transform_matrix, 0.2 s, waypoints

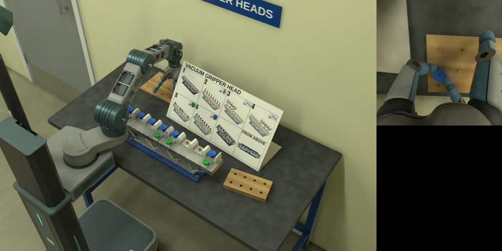R 715 -5 34, 0 0 -100, 68 74 0, 23, tips 0 -21 156, 114 0 147, 0 21 157, -114 0 147. Base. Camera -648 -1170 1579, 55 44 -71, 60 -80 -3
matrix: -0.736 0.677 0.001 0.715 0.677 0.736 -0.003 -0.005 -0.003 -0.001 -1.000 0.034; gripper: 0.023; thumb: 0.000 -0.021 0.156; index: 0.114 0.000 0.147; middle: 0.000 0.021 0.157; ring: -0.114 0.000 0.147
base: 0.000 0.000 0.000

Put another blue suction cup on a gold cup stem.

matrix: -0.736 0.677 0.001 0.715 0.677 0.736 -0.003 -0.004 -0.003 -0.002 -1.000 0.051; gripper: 0.008; thumb: 0.000 -0.003 0.147; index: 0.107 0.000 0.152; middle: 0.000 -0.006 0.140; ring: -0.107 0.000 0.152
